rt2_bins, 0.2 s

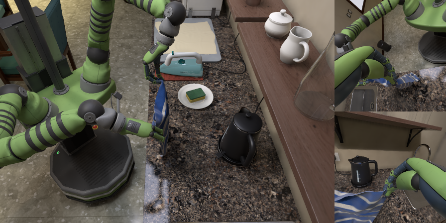R 724 34 277, 12 50 -86, 93 24 27, 0, tips 14 35 146, 24 45 145, 6 45 144. L 577 201 353, 25 7 -97, 38 91 17, 0, tips 14 -35 146, 24 -48 144, 7 -49 144. Camera 1096 -303 991, -45 47 -76, 72 70 1

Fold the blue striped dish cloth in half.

0 128 128 134 114 122 144 255 128 128 128 128 128 128 128 128 128 124 130 123 128 126 116 255 128 128 128 128 128 128 128 128 128
